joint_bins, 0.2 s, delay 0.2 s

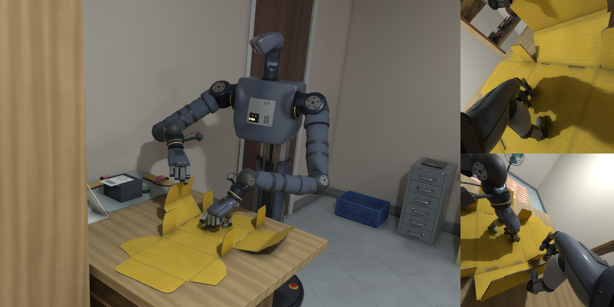R joints 45 38 -48 104 58 -61 0, 558 -99 143, 9 10 -99, 66 74 14, 30, tips 16 16 107, 16 77 107, 6 43 75, -10 40 66, -22 39 60. L joints 29 19 -43 91 30 -63 5, 549 48 -1, 0 0 -100, -80 60 0, 30, tips 16 -16 107, 16 -78 108, 6 -43 74, -10 -40 66, -22 -39 59. Torso joints 724. Base. Camera 1723 669 661, -86 -43 -27, -46 88 7

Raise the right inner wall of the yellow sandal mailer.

138 122 129 120 132 122 126 79 128 128 128 128 128 128 128 128 128 128 128 128 128 128 128 130 131 130 139 130 118 131 86 127 128 128 128 128 128 128 128 128 128 128 128 128 128 128 128 128 128 128
